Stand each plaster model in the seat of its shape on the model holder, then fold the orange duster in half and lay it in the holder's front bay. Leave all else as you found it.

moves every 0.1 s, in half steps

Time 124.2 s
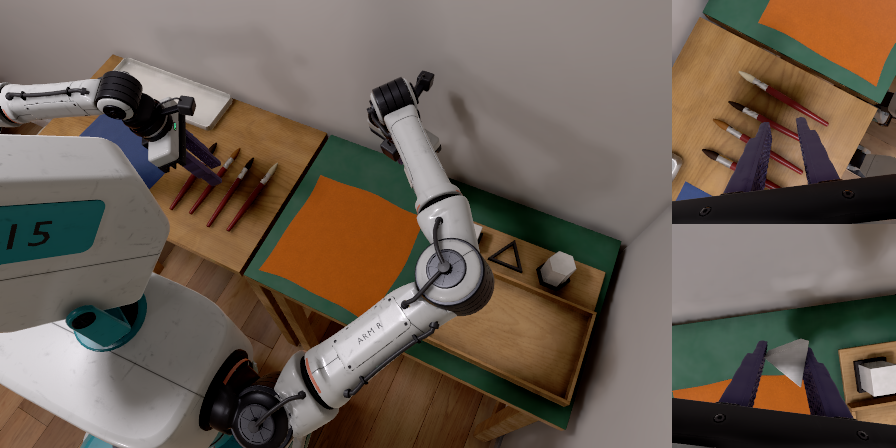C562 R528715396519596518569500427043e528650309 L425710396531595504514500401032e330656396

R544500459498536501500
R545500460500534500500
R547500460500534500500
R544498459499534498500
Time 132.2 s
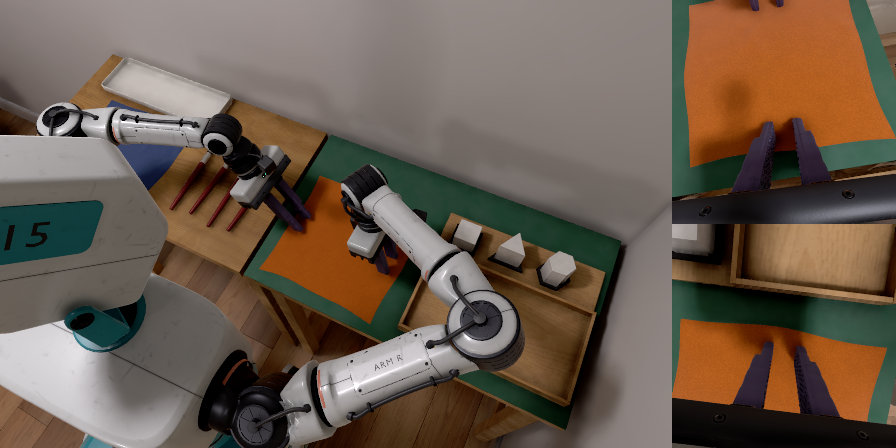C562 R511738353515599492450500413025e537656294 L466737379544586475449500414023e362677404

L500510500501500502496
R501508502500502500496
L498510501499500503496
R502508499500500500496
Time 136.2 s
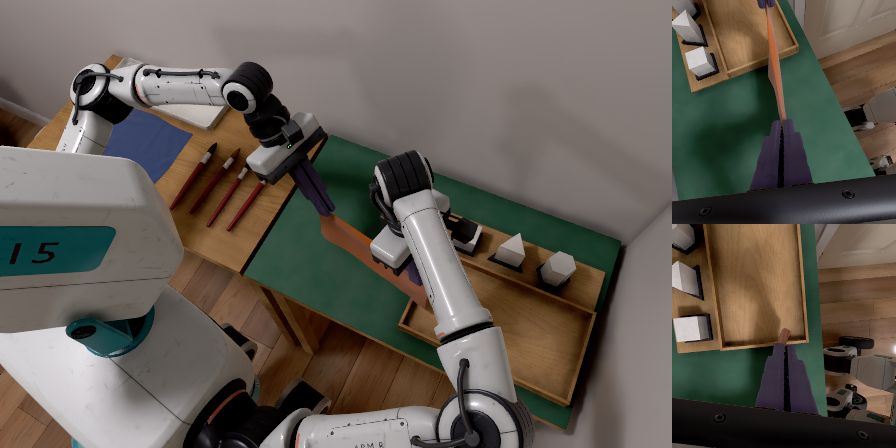C562 R523699326512599488431500428003e529642264 L485698362536587465431499428002e388658406

L500500500 B500500432
R500500500 B500500436
B500500444
B500500454
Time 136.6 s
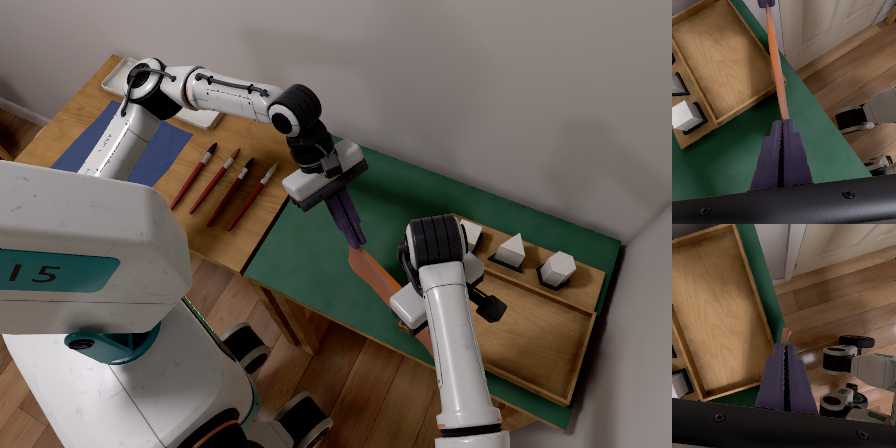C562 R528699303510599486418500443003e522642240 L498698345528587459418499442002e412658407

B500500467
R499500503 B500500482
L499500503
hold
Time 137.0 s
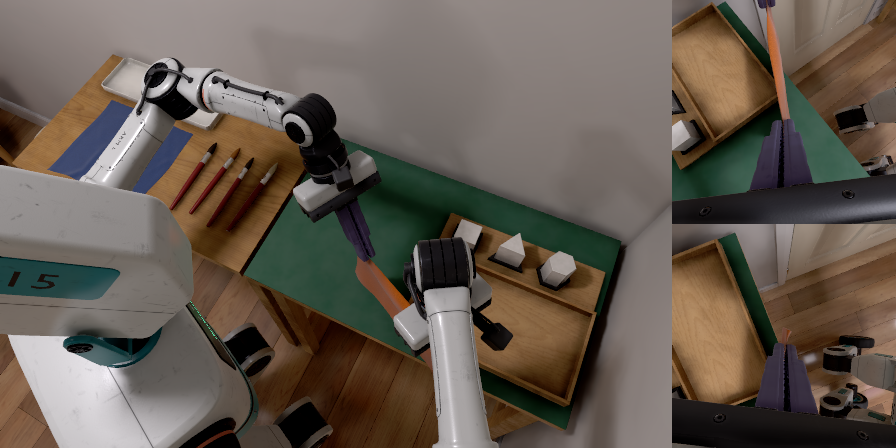C562 R528699298509598485416500447003e518642233 L500698341527587458416500446002e420658407

R501500502
R500500500500498500500
R500500500
hold
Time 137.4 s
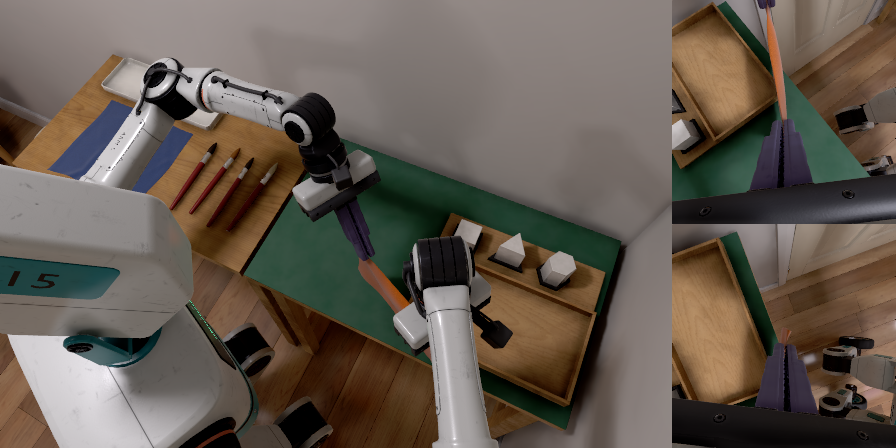C562 R528699298509598485416500446003e519642233 L500698341527587458416500446002e419659407

hold
hold
hold
hold
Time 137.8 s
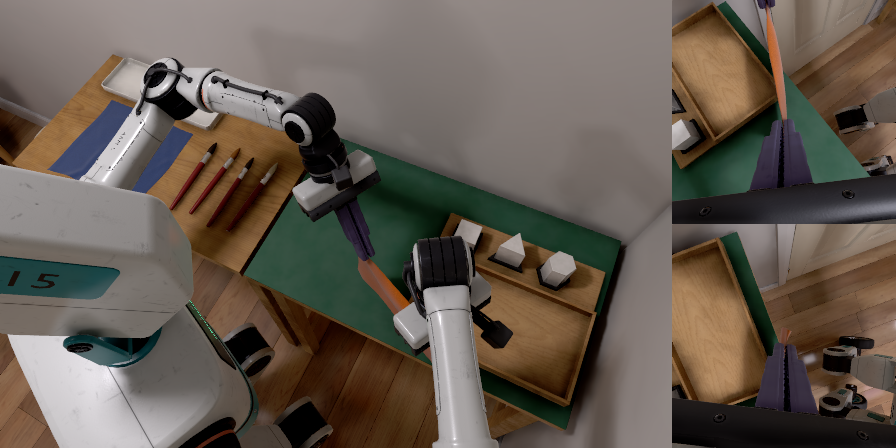C562 R528699298509598485416500446003e519642233 L500698341527587458416500446002e419659407

hold
R539500494500488500500 L523500478500488500500
R577500489500474500500 L548500457500474500500
R591502485500470500500 L557500448500470500500
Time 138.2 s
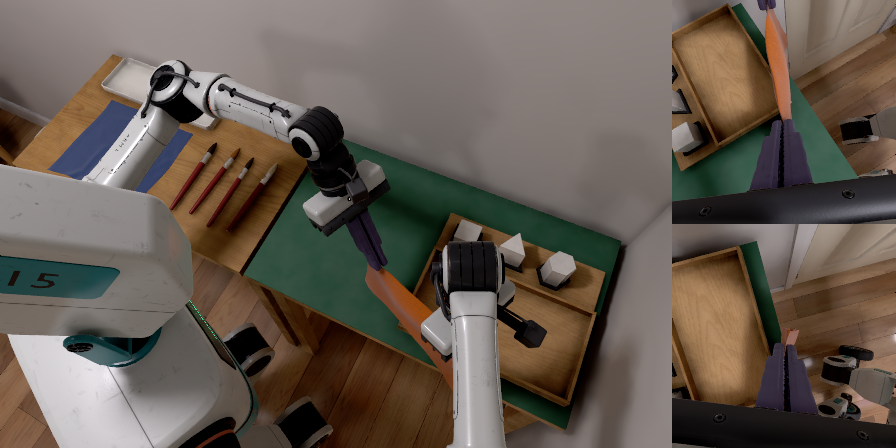C562 R539699296510599487423499436003e519644232 L507699335531587461423499436002e423657403

R590500488501470497500 L555498449500470500500
R590498490501470497500 L553498450501470497500e539468448
R591500487499470498500 L553500450501470497500e536468445
R590500488499470498500 L554500452499470498500e537476442
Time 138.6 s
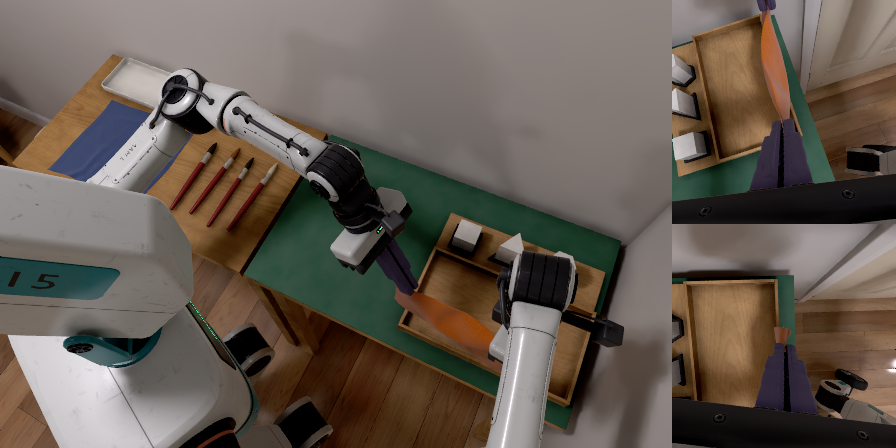C562 R559699293513599489440499420003e521648233 L519699323539587470440500420002e433651391

R586502490501472497500 L552502455499472498500e538482440
R567516492501478497500 L541514465500478500500e528492453
R546532498499486498500 L526530481500486500500
R530538517499492498500 L520538506
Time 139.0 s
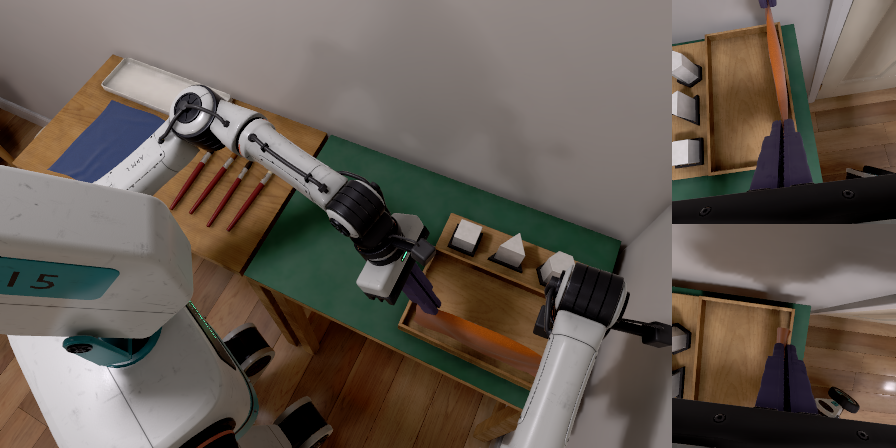C562 R572704292514599491452499412003e523650235 L527703317543587476452500412002e439649381

R522538532 L519540526
R522538541 L521538539
R524538544 L524538544
R523542542 L524542544
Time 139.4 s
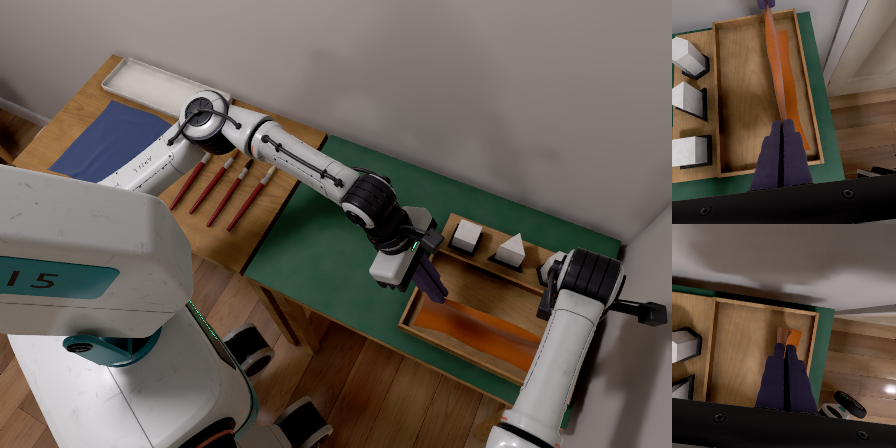C562 R577713301514599491453499412003e525653244 L532712326543587475452499412002e440656384

R522546541501500497500 L522546541
R522548541 L521548539e500522509
R522548541 L521550539e500526509
R521548539 L522548541e502532508
